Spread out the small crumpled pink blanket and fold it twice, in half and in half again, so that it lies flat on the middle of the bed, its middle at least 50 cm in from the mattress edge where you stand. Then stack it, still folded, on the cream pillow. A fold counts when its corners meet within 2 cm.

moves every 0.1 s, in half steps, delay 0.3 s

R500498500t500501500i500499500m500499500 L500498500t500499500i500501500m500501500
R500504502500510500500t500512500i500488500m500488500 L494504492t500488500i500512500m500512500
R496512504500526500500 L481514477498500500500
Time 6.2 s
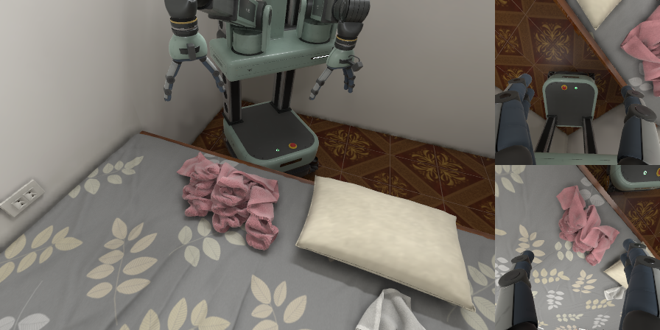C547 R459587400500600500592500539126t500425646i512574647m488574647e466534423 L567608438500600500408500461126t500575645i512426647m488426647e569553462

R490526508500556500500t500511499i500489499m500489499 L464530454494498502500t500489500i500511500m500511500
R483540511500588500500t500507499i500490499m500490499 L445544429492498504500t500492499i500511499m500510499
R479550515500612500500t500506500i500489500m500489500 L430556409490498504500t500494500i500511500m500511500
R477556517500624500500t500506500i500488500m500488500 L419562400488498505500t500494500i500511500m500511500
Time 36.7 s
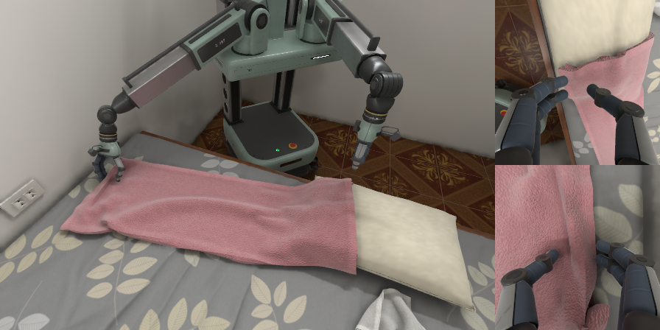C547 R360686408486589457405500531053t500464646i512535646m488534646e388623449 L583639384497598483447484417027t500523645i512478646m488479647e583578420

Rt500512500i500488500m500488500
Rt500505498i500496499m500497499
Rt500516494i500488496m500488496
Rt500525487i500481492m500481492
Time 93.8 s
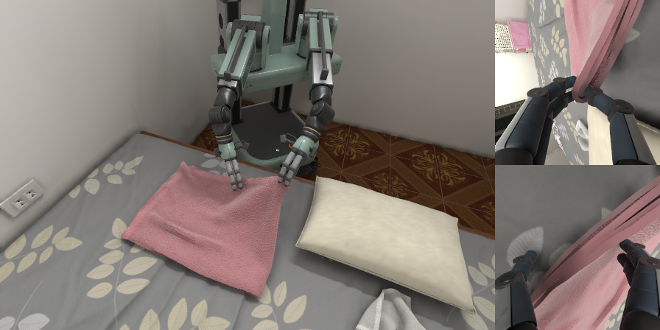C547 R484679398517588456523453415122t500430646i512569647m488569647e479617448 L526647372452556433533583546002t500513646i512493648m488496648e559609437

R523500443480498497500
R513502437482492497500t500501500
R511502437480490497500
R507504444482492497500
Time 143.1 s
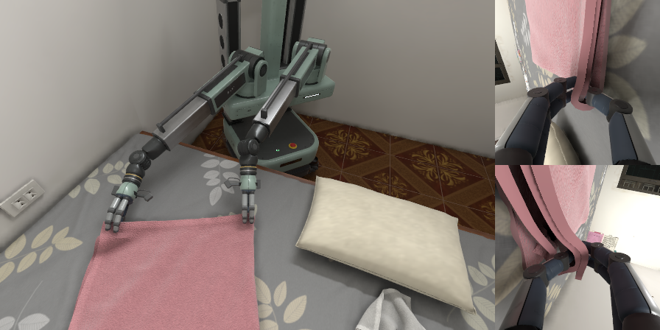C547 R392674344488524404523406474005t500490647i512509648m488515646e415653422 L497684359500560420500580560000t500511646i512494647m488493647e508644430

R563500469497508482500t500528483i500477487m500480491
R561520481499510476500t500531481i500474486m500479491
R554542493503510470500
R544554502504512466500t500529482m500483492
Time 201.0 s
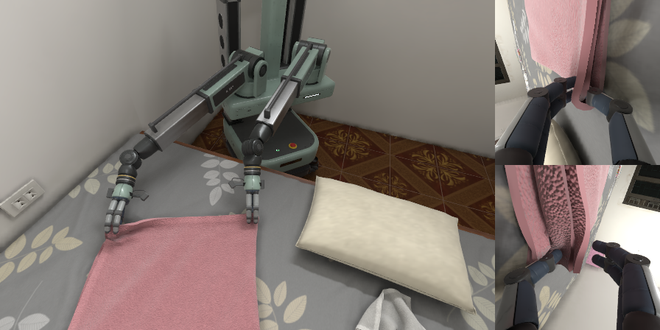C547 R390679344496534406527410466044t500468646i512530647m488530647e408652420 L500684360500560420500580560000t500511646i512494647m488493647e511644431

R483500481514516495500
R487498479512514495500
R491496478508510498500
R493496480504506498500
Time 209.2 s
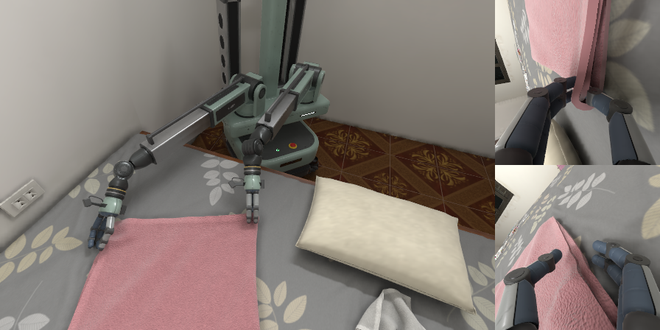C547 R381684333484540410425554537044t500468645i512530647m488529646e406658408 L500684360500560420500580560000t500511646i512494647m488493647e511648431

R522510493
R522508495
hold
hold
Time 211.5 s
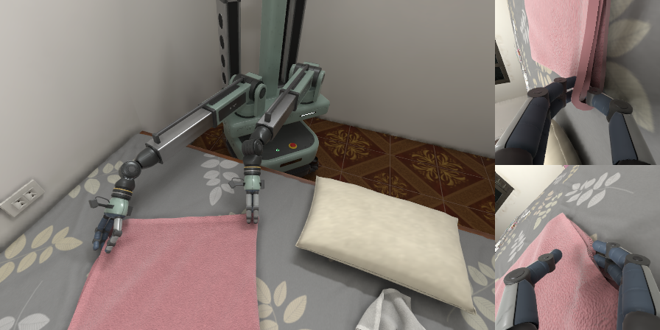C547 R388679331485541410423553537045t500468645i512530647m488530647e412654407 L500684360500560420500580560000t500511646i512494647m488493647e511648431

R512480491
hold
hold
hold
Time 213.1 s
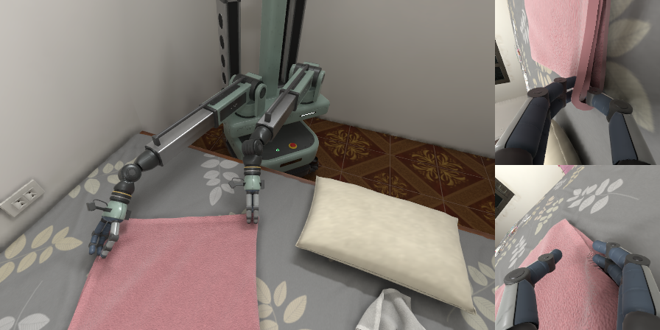C547 R387677327480538409425553539045t500468645i512530647m488530647e413654403 L500684360500560420500580560000t500511646i512494647m488493647e511648431

R479486521504496500500
R478478533508492500500
R480472551512488497500
R485472567516484497500
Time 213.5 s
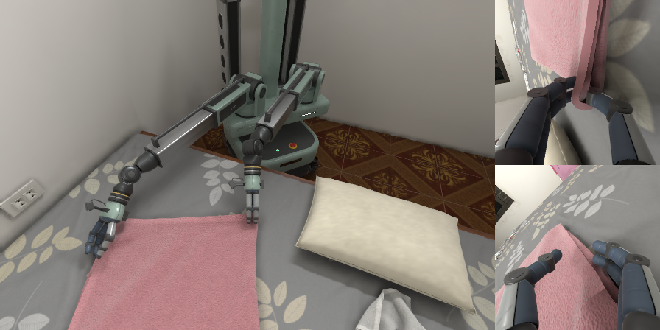C547 R383678328478536409426554539045t500468645i512530647m488530647e410655405 L500684360500560420500580560000t500511646i512494647m488493647e511648431

R494472574516482497500
R500476574516484497500
R503484552512488499500
hold
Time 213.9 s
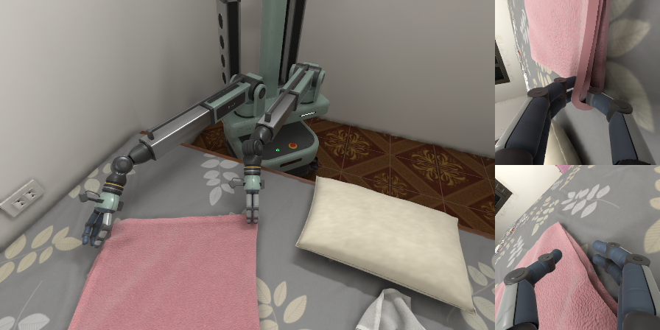C547 R380674337485543411424552538045t500468645i512530647m488530647e404648413 L500684360500560420500580560000t500511646i512494647m488493647e511648431

hold
hold
hold
R511496514500504492500t500489500i500512500m500511500 L498486498498500500500
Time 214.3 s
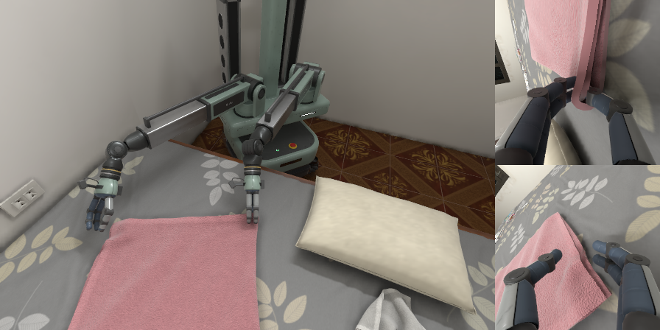C547 R380672345491548413421550536045t500468645i512530647m488530647e402644417 L500684360500560420500580560000t500511646i512494647m488493647e512648431

R522496531499510484500t500487500i500513500m500513500 L494470496496502500500
R537498556498518468500t500489500 L488448493494504500500
R550498574498524456500 L483432489492504500500
R560500583496530448500 L481422487490504500500
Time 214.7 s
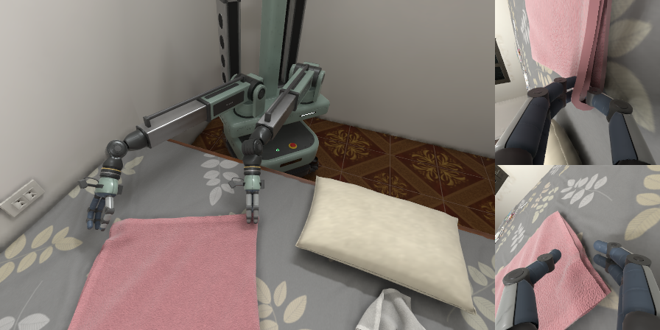C547 R381672347491549413424553538059t500461646i512537647m488537647e403644419 L500682359500559419500581559000t500511646i512494647m488493647e511647431

R570500581495530446500 L481420487488504501500
R583504564498528450500 L483424489488504501500
R594506546498526456500 L484432491490504500500
R605508527498524462500 L486440493490504500500
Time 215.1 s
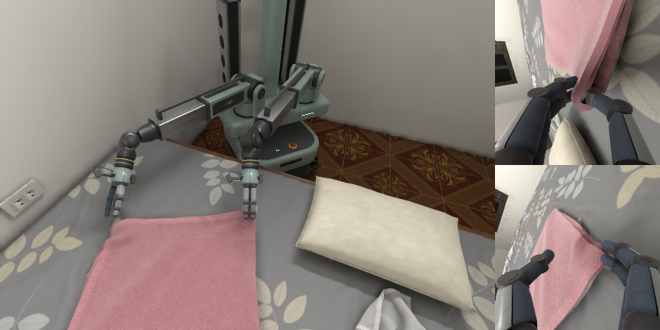C547 R389673359491549413445570546069t500456646i512542647m488543647e410644429 L497672357498556417501583556000t500510646i512494647m488493647e510641430

R611510517498524464500 L488444495490504500500
R615510508500524466500 L490448494490504500500
R616510506500524466500 L490448494490504500500
R610510507498522466500 L490450494492502500500
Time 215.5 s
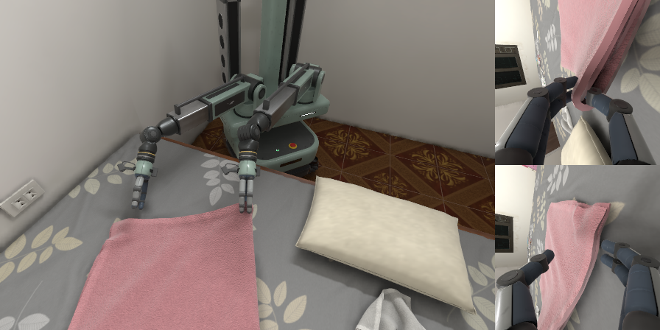C547 R405674367490550414473582551069t500456646i512543647m488543647e425645438 L494661356496550414502586550000t500510646i512494647m488493647e508634430

R602508507498522468500 L492454496492502500500
R578506506499516476500 L494464498
R552502503499510486500 L496474498
R526500503
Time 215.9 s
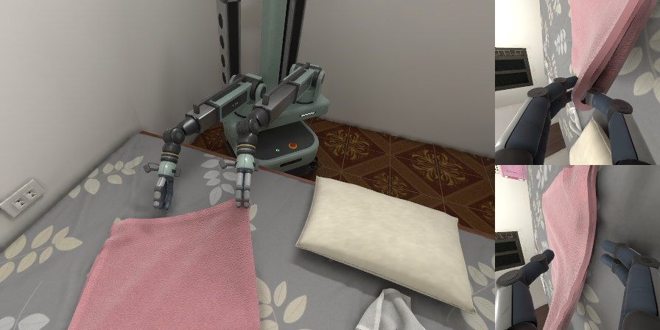C547 R427677368488552416500585553069t500456646i512543647m488543647e447646441 L492652354494545411503589545000t500510646i512494647m488493647e507628430

hold
hold
hold
hold
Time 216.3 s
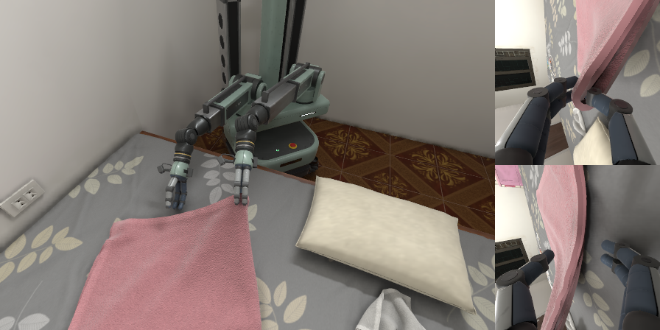C547 R433677369488553416508585552069t500456646i512543647m488543647e452647442 L491649354494544411503590544000t500510646i512494647m488493647e506626430

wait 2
R515500475496500500500t500493500i500507500m500507500
R530504449492500500500
R538510426
R536512420t500497500
R528508419 L502496502
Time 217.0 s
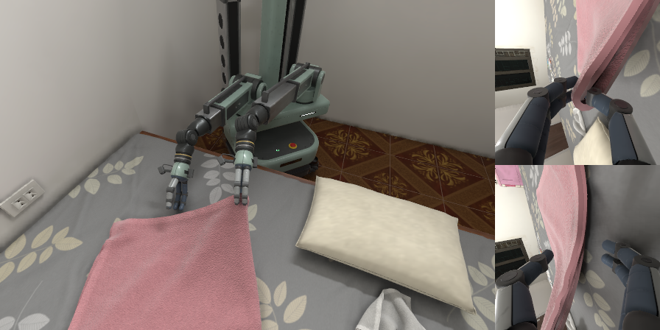C547 R435678365488551415508586551078t500452646i512547647m488547647e454648439 L491649354494544410503590544000t500510646i512494647m488493647e507626430

R516502423t500501500m500499500
R493502438t500501500m500502500
R472502453t500502500m500501500
R447504473t500505500i500499500m500498500
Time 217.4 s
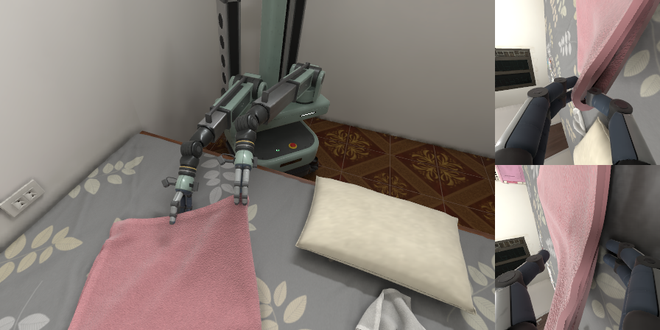C547 R440679353488550414507587549081t500449646i512549647m488546647e457649430 L491649354494544410503590544000t500510646i512494647m488493647e506626430

R427506483t500508500i500496500m500495500
R412506494496496502500t500511500i500493500m500494500
R404504499492492502500t500506500i500495500m500496500
R402504501t500509499i500492499m500492499
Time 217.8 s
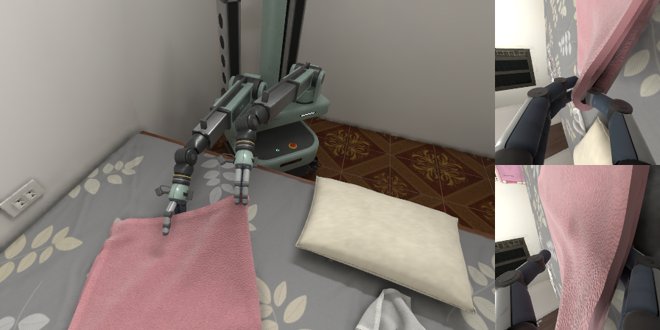C547 R433680345488550414508587550074t500454646i512548647m488543647e450650420 L491649354494544411503590544000t500510646i512494647m488493647e507626430

R400504499i500494499m500493499
R402504497t500509499i500493499m500491499
R404504497498500500500t500500501i500500501m500500501
R414504496i500500501m500502501
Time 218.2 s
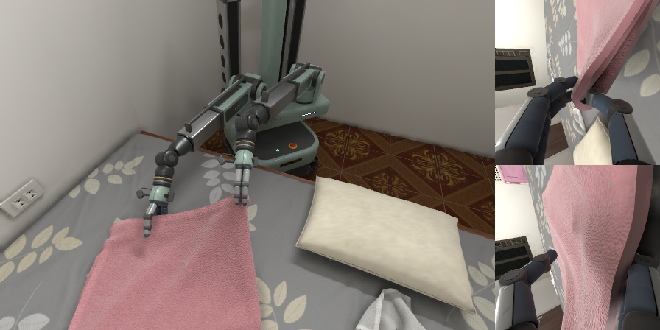C547 R416681344490547412505588547055t500464645i512537646m488535646e435652419 L491649354494544410503590544000t500510646i512494647m488493647e507626430

R422504498
R438504497t500498500
R452504498
R472504499i500505501
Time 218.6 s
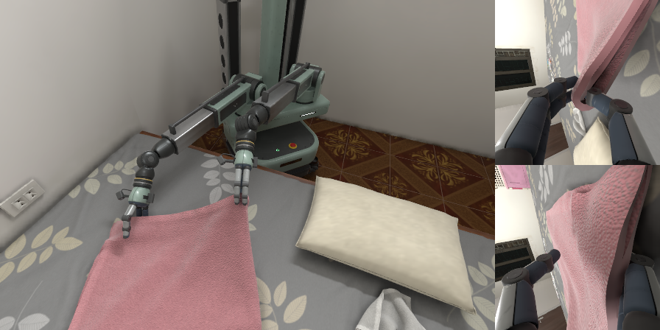C547 R402682344491547412505588547051t500465646i512533647m488534647e424653418 L491649354494544410503590544000t500510646i512494647m488493647e507626430

R488502501
Ri500507501
R500502500i500508500
Ri500509500
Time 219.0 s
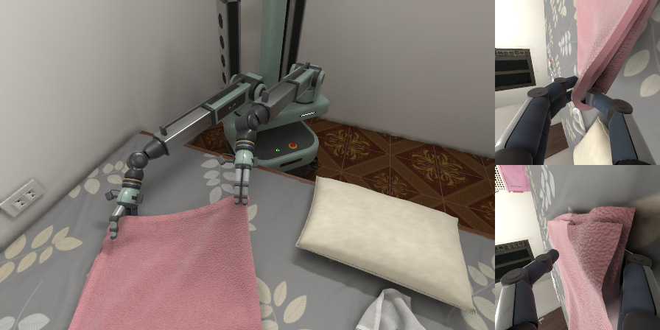C547 R394682343491547412505588547052t500464646i512531647m488535647e415653417 L491649354494544410503590544000t500510646i512494647m488493647e507626430

Ri500509500
Rt500505500i500496500m500495500 L504504502
R500504502498498500500 L506516504502500500500
R500504504496498500500t500505500i500495500m500495500 L512538507504500500500
R500502504494498500500t500505500i500495500m500495500 L519560513508498500500
R502502506494498502500t500505500i500495500m500495500 L523580517512498499500
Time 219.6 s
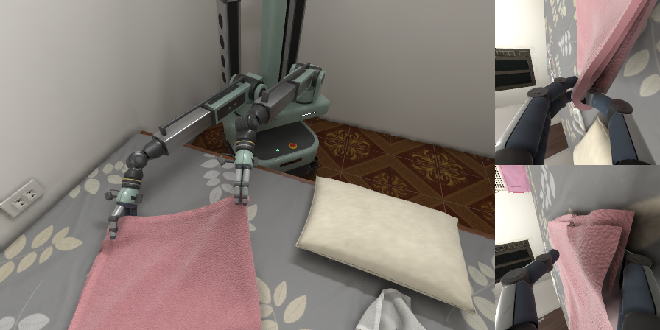C547 R394683344491547412505588547046t500467646i512528647m488532647e415654417 L491650354494544411503590544000t500510646i512494647m488493647e507627430

R502502506494498502500t500506500i500495500m500495500 L527594519514496499500
R502502506t500506500i500495500m500495500 L527598519514496499500
R502502504496498500500t500506500i500495500m500495500 L527596519514498499500
R502500504496498500500t500506500i500495500m500495500 L523582515514498499500
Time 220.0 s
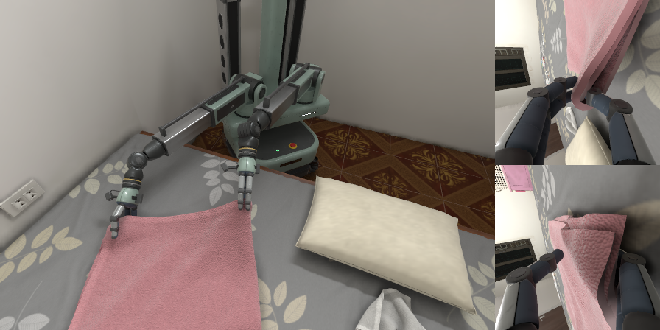C547 R394683344491545411505590544036t500471646i512523647m488526647e414655418 L494660356495549413503587549000t500510646i512494647m488493647e508632431

R502500504494498500500t500506500i500495500m500495500 L519564511
R502500504t500506500i500495500m500495500 L512540507506498500500
R500502504494500500500t500506500i500495500m500495500
R500502504t500506500i500494500m500495500 L504506502502500500500
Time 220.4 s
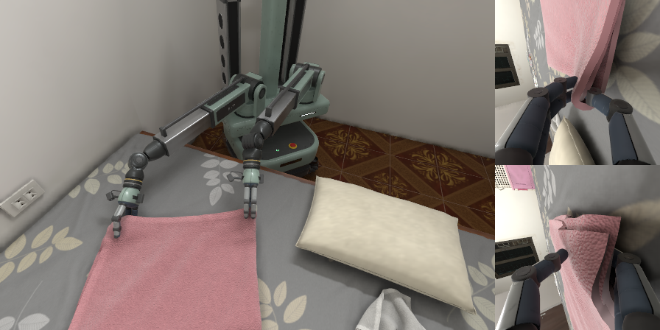C547 R394684345492543410504591542023t500478646i512518647m488520647e414657420 L498676359497555417502583555000t500510646i512494647m488493647e512643432

R500502506496498500500t500506500i500494500m500495500
R502500504496498502500t500506500i500494500m500495500
R502500504496498502500t500507499i500493499m500494500
R504498508496498500500t500503499i500492499m500494500 L504496506
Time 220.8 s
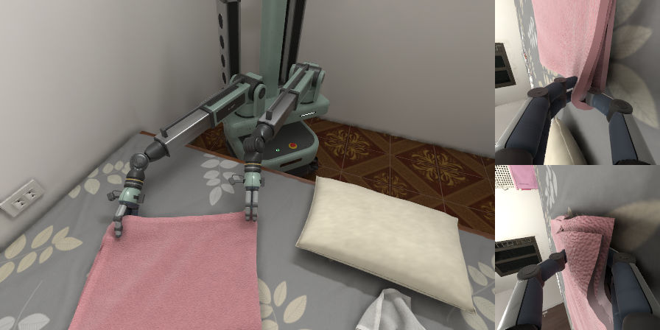C547 R394685346492540409504592540013t500484646i512513647m488515647e414659421 L499681360497557418502582557000t500510646i512494647m488493647e512647432

R507498516i500492498m500493499 L507498512
R513498529500496500500i500497498m500492498 L513498525502500500500
R520496547502494502500m500491498 L522500539504502500500
R525496565504490502500m500492499 L531500553504504500500
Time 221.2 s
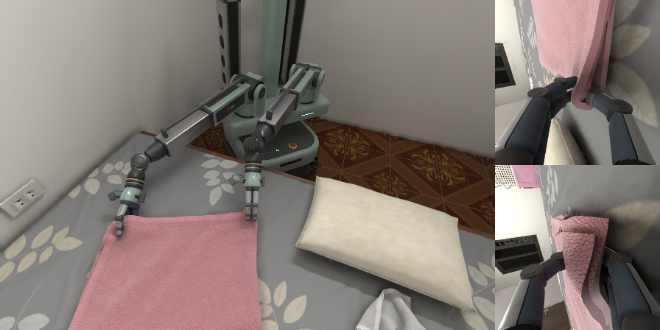C547 R394685347494538408503593538010t500484647i512511648m488512648e414660422 L500681360497557418502582557000t500510646i512494647m488493647e513647432

R532496581504486502500i500497499m500492499 L537502566504506500500
R536498590506486500500t500506498m500496498 L542504574506506500500
R541498596506484500500t500511496i500493497m500493496 L542504578506506500500
R539498596506486500500t500515494i500490496m500491495 L542504578506506500500
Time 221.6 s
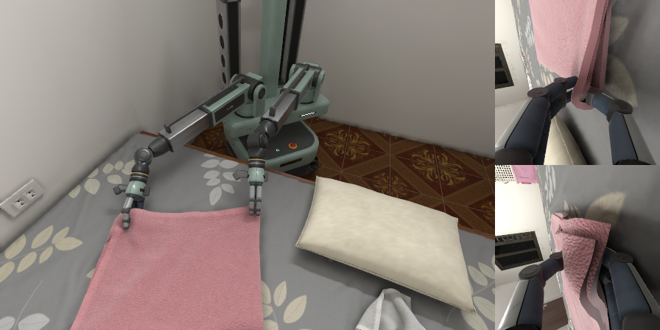C547 R398685355497539408501592539010t500483647i512511648m488508648e416660429 L503681367496558419503581558000t500510646i512494647m488493647e516646438

R541498596506484500500t500515494i500489496m500489495 L542504580506506498500
R539496594506486500500 L542504578506506498500
R539496594506484500500 L542504578506506498500
R536498586506486502500 L540502572506506500500
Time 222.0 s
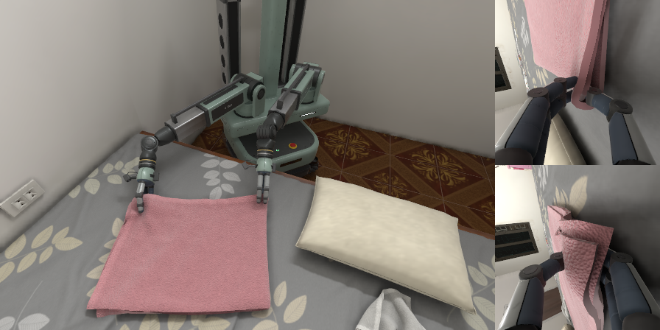C547 R405685371505542409498591542008t500485647i512511647m488508648e419658443 L510682380493561421505579560000t500510646i512494647m488493647e524646450

R532498577506486502500 L535502562506506500500
R525498559506490500500 L528502547
R516498539 L520500533
R509498522502496500500 L511500519
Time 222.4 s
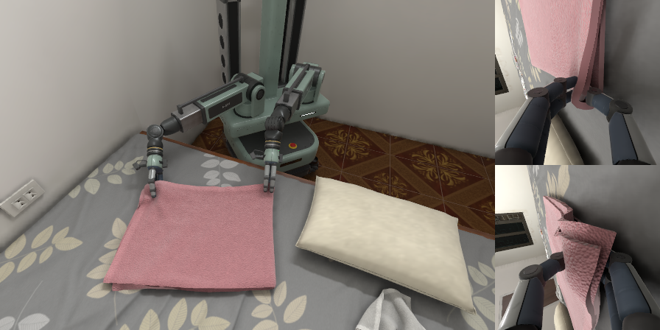C547 R412685389513545412493589545007t500485647i512510647m488508648e423657459 L518683394490563423508577563000t500510646i512494647m488494647e534646464

R504498510
hold
hold
hold
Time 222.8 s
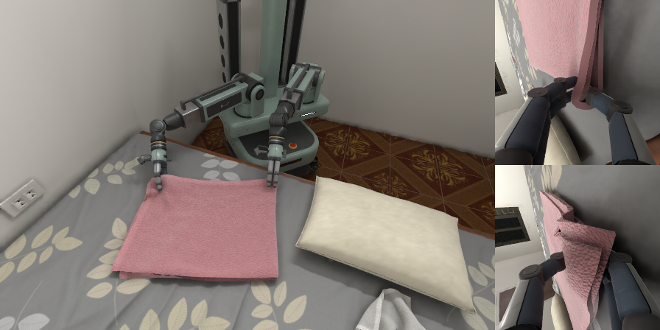C547 R414686394515547413492588546007t500485647i512510647m488508648e424656463 L520683399490564424509577563000t500510646i512494647m488494647e536646468

Lt500475485i500519489m500520489
L500496500t500492494i500502496m500503496
L500496498t500513499i500483499m500484499
L500494496t500520500i500479500m500479500
L502494496t500523501i500475501m500475501
L502494496t500519500i500485500m500484500
L502496502i500494500m500493500
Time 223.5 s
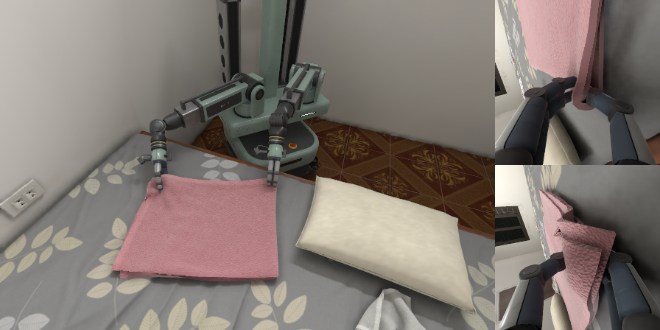C547 R414686394515547413492588546007t500485647i512510647m488508648e424656463 L520683398490564424509577564004t500512644i512491646m488491646e536646468

L502496510t500503500m500499500
L503496516m500501500
L503494520t500500501
L503494524t500499501
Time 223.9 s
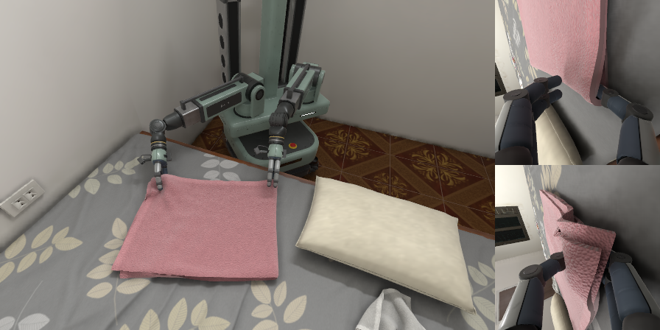C547 R414686394515547413492588546007t500485647i512510647m488508648e424656463 L520683398490564424509577564048t500534645i512469646m488469646e536645467

L504492532
L496490544t500498500
L482486551498504500500t500498500
L452486546496516502500
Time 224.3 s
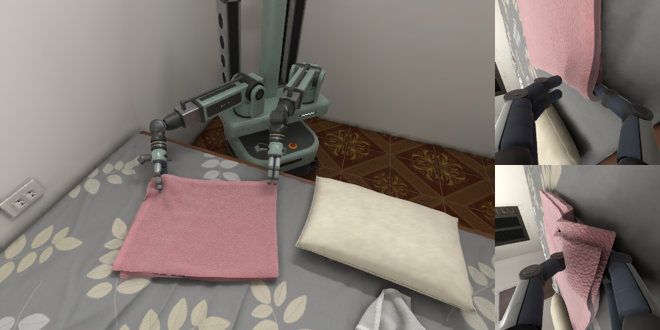C547 R414686394515547413492588546007t500485647i512510647m488508648e424656463 L520682402490564424509577564047t500534646i512470646m488469646e537645472

L422488536494526502500
L395490525492534502500t500499500
L381492520492538502500
L375492516492540504500
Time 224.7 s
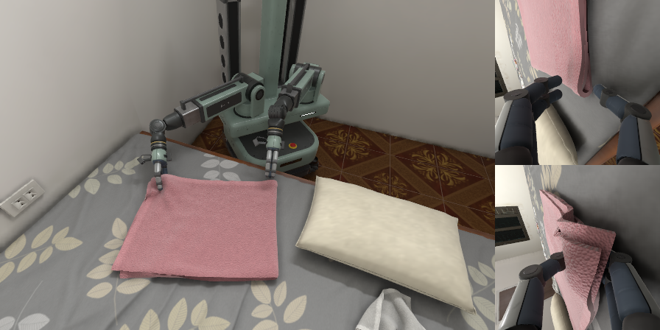C547 R414686394515547413492588546007t500485647i512510647m488508648e424656463 L515680410485563424512578562045t500532646i512470646m488469646e535644479

L373492516492540504500
L373494514492538504500
L372496512492538504500
L370500508494534504500
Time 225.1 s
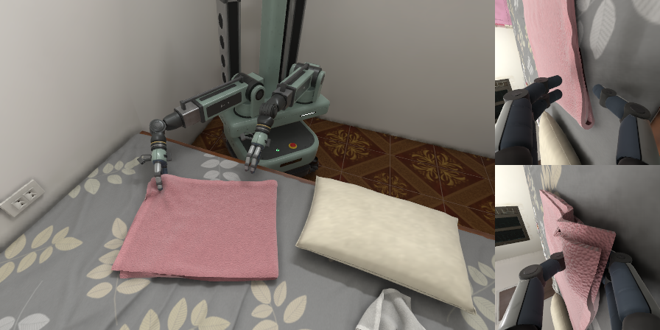C547 R414686394515547413492588546007t500485647i512510647m488508648e424656463 L497679413471560425522580556045t500531646i512470646m488469646e528645480

L370504504494530504500
L370508502496528504500
L372510500496528506500
L372512500496528506500
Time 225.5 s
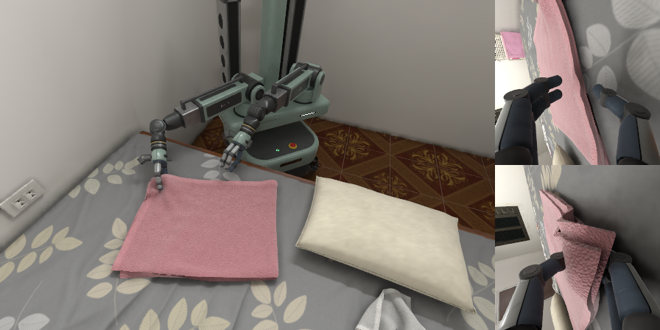C547 R414686394515547413492588546007t500485647i512510647m488508648e424656463 L472678415452556432532583545045t500531646i512470646m488469646e514646476

L374510500496526506500
L382510500496526504500
L396508499496522504500
L426506500496516502500
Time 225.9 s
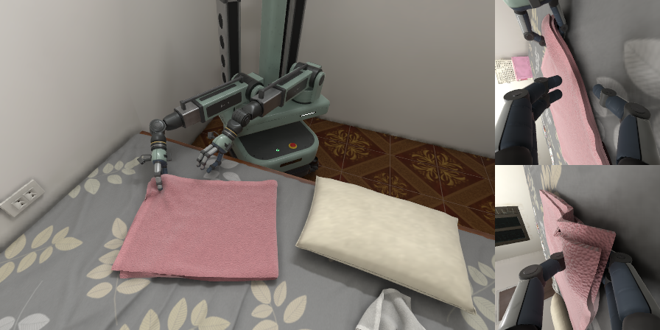C547 R414686394515547413492588546007t500485647i512510647m488508648e424656463 L452680415442553439536585539045t500531646i512470646m488469646e504649472

L456502500
hold
hold
hold
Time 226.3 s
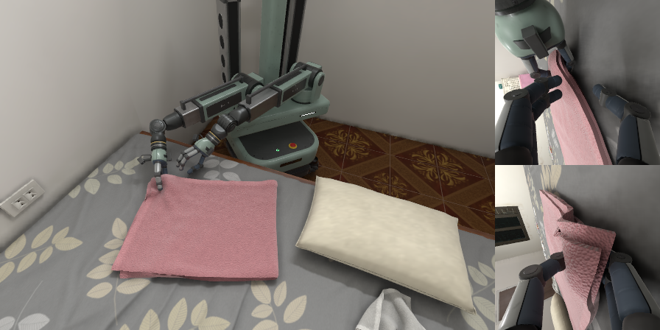C547 R414686394515547413492588546007t500485647i512510647m488508648e424656463 L433682415433551446539586532045t500531646i512470646m488469646e491651467

hold
L487504477500504502500t500495500i500505500m500505500
L474508453500508500500
L467510440500510500500
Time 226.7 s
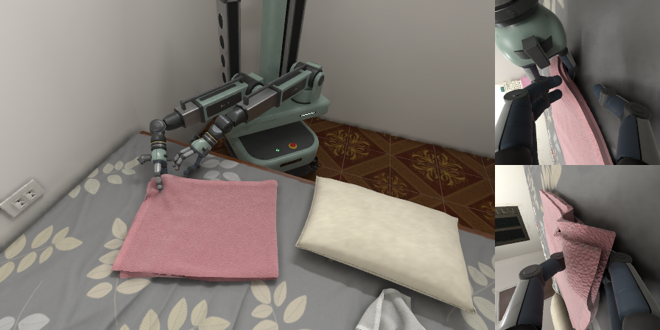C547 R414686394515547413492588546007t500485647i512510647m488508648e424656463 L431682415432550446540587531045t500531646i512470646m488469646e489652466

L469508441500512500500t500494498i500504499m500504499
L478504455t500499500i500501500m500500501
L484502469m500501500
L493494484
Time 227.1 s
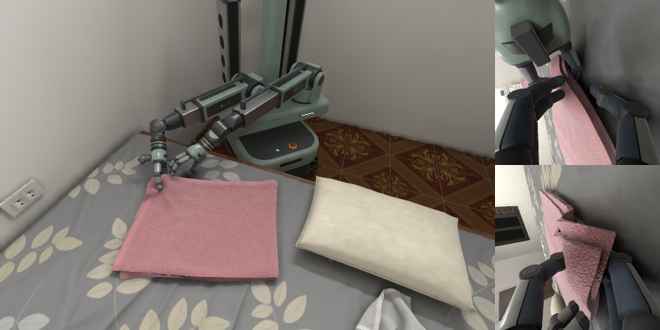C547 R414686394515547413492588546007t500485647i512510647m488508648e424656463 L426684408430550449541586529035t500527646i512474646m488474646e486653459

Ri500491496 L500490492
R502500500t500507497i500498498m500497498 L502484496
R504502498t500493498i500511499m500512499 L502482498
R504502496t500484499i500519500m500520499 L500482498
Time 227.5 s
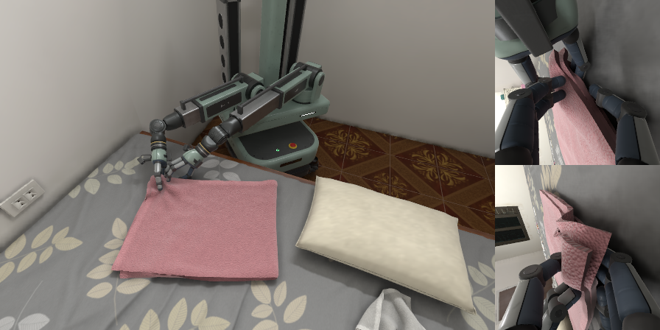C547 R414686394515547413492588546007t500485647i512510647m488508648e424656463 L424684403428550452542587528034t500526646i512475646m488475646e484653452

Rt500483499i500519500m500522499 L500486498t500495500i500504500m500504500
R504504498t500486500i500523501m500523500
R502508498t500495500i500524501m500524500 L502494500t500495500i500505500m500504500
Ri500525501m500525500 Lt500495500i500504500m500504500
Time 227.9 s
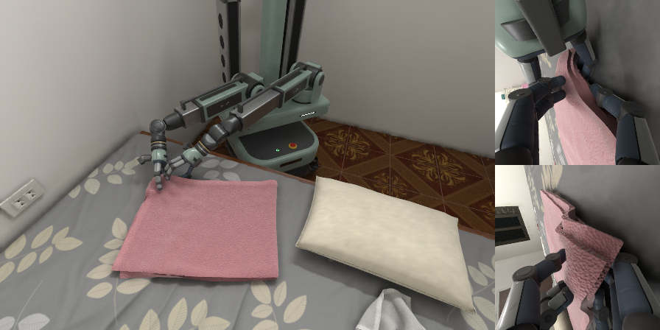C547 R414685393515546413492589546022t500476646i512514645m488514646e424656463 L424682403428550451542587528034t500526646i512475646m488475646e484652451

R502512500t500501500i500526501m500526501 L504498500t500495500i500504500m500504500
R502512500i500527501m500527501 Lt500495500i500504500m500504500
R502512500i500528501m500528502 L504502500t500495500i500504500m500504500
R502510500i500528501m500528502 L504504500t500495500i500504500m500504500
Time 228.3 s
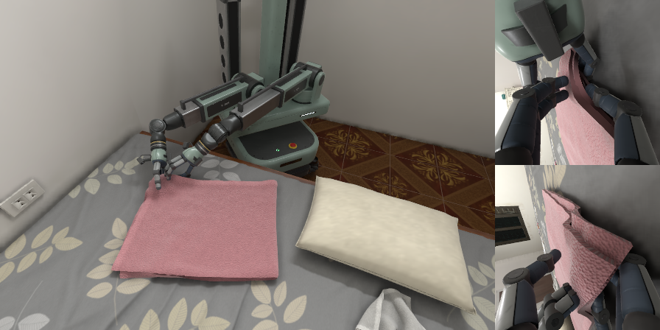C547 R415684392515547413492589546037t500467646i512521644m488521644e424655462 L424681403428550451542587528021t500519646i512481646m488481646e484651451

R502510502i500528501m500528502 L504506500t500494500i500505500m500504500
R502510502i500527501m500527501 L504506500t500494500i500505500m500504500
R502510502i500526500m500526500 L504506502t500494500i500505500m500504500
R502510502i500524500 Lt500494499i500505500m500505500
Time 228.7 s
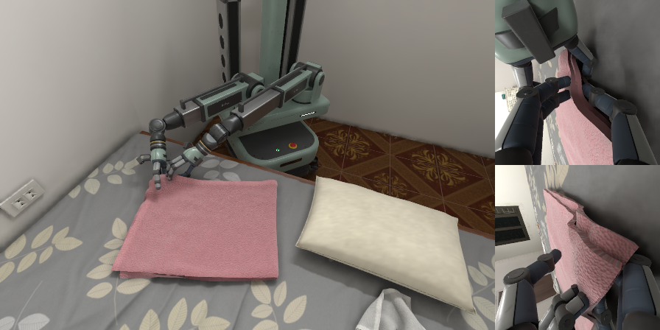C547 R415683391515547413492588546043t500467646i512527645m488527645e424654461 L424681403428550451542587528013t500514646i512484646m488484646e484651451

R502510500 L502504502t500493499i500506500m500501500
Lt500498499i500507499
R500512502i500519500m500519500 Lt500498499i500508499
R500512502i500517500m500517500 Li500509499
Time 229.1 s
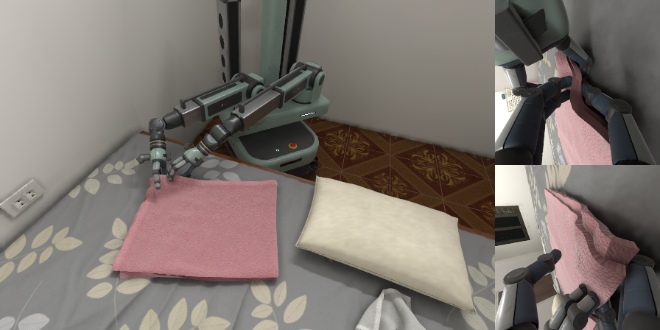C547 R415682391515547413492588546049t500467646i512534647m488534647e424653461 L425682403428550451541587528007t500510647i512487648m488486647e485652452

Ri500515500m500516500
Ri500513499m500514499 Li500509498
Ri500512499m500512499 Lt500491496i500508496m500506498
Ri500510499m500511500 Lt500480490i500516492m500515494
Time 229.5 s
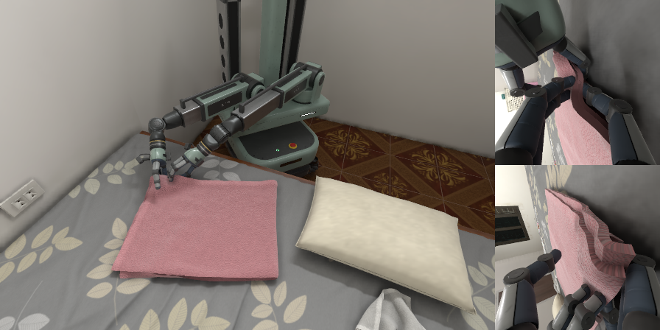C547 R415681391515547413492588546052t500467646i512537648m488537647e424653460 L425683403428550451541587528007t500512647i512491649m488485647e485652452

Ri500510499m500510500 Lt500471483i500523487m500522490
Ri500509500m500510500 Lt500469481i500525486m500522489
Ri500509500m500509500 Lt500470482
Ri500508500m500509500 L500500498
Ri500508500m500508500
